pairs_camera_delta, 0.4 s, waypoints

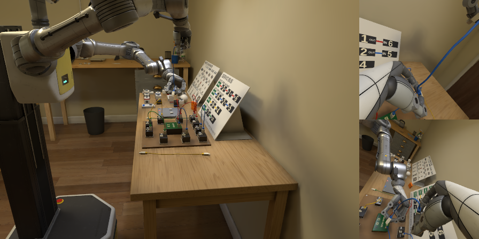R 3 -285 1113, -1 94 34, 28 -32 91, 0, tips 18 40 122, 19 63 124, 7 48 68, -11 46 60. L -30 -122 1209, -25 75 -61, -97 -17 18, 0, tips 18 -38 122, 19 -62 123, 7 -48 70, -11 -45 62. Base. Camera 1285, 1 -94 -35

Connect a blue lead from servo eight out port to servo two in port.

R: position x=+5 y=+34 z=+2 rotation rx=+3.2 ry=+8.8 rz=+6.2 thumb thumb_x=+4 thumb_y=+25 thumb_z=-13 index index_x=+5 index_y=-25 index_z=-16 middle middle_x=+0 middle_y=+0 middle_z=+0 ring ring_x=+0 ring_y=+0 ring_z=+0 | L: position x=+16 y=-8 z=+4 rotation rx=+6.7 ry=-2.7 rz=-1.9 thumb thumb_x=+3 thumb_y=-26 thumb_z=-13 index index_x=+5 index_y=+25 index_z=-16 middle middle_x=+0 middle_y=+0 middle_z=-2 ring ring_x=+0 ring_y=-1 ring_z=-1 | base forward=+0 left=+0 turn_left=+0.0
